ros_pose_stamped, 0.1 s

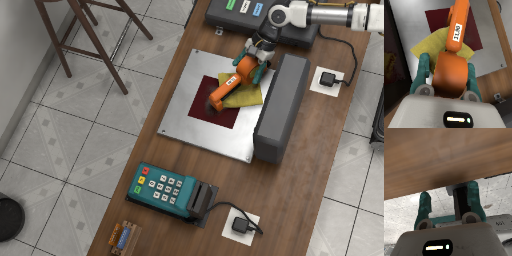R 399 46 58, 1 0 -100, 0 -100 0, 72. L 679 450 73, 31 60 -74, 88 -47 -1, 66. Camera 437 1037 1256, 26 -29 -92, -92 -36 -14
right_pose: {position: {x: 0.3991, y: 0.0460, z: 0.0584}, orientation: {x: 1.000, y: 0.000, z: 0.003, w: 0.000}}
right_gripper: {position: 0.0720}
left_pose: {position: {x: 0.6788, y: 0.4497, z: 0.0725}, orientation: {x: -0.799, y: -0.481, z: -0.307, w: 0.189}}
left_gripper: {position: 0.0663}

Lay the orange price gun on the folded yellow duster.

right_pose: {position: {x: 0.3992, y: 0.0459, z: 0.0584}, orientation: {x: 1.000, y: 0.000, z: 0.003, w: 0.000}}
left_pose: {position: {x: 0.6780, y: 0.4459, z: 0.0770}, orientation: {x: -0.799, y: -0.481, z: -0.308, w: 0.189}}
